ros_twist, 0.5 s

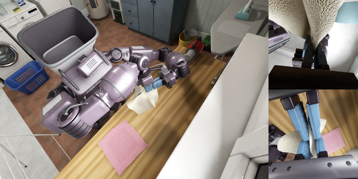R 631 107 245, 25 2 -97, 87 -44 21, 15. L 648 140 250, -41 -90 -13, 88 -43 19, 8. Camera 879 -204 820, -43 37 -82, 76 64 -11

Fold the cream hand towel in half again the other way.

right_twist: {linear: {x: -0.010, y: -0.023, z: -0.005}, angular: {x: 0.00, y: 0.00, z: 0.00}}
right_gripper: {position: 0.015}
left_twist: {linear: {x: 0.001, y: 0.000, z: 0.002}, angular: {x: 0.00, y: 0.00, z: 0.00}}
left_gripper: {position: 0.006}
